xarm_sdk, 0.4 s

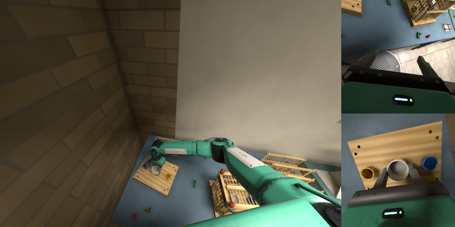R 511 24 72, -19 14 -97, 57 82 1, 54. L 114 16 168, 30 -66 -69, -70 -64 32, 110. Base. Head -10 40. Camera 137 -14 892, 75 -13 -65, -17 -98 0
right.set_servo_cartesian([511.1, 24.4, 72.3, 179.6, -13.5, 145.4])
right.set_gripper_position(419)
left.set_servo_cartesian([113.9, 15.9, 167.6, 154.9, -40.8, -30.4])
left.set_gripper_position(850)
base.move(0.0, 0.0, 0.0)
head.move(-10.1, 40.1)

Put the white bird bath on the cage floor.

right.set_servo_cartesian([510.7, 23.2, 70.5, 179.6, -13.5, 145.5])
right.set_gripper_position(343)
left.set_servo_cartesian([113.8, 15.8, 167.6, 154.9, -40.8, -30.4])
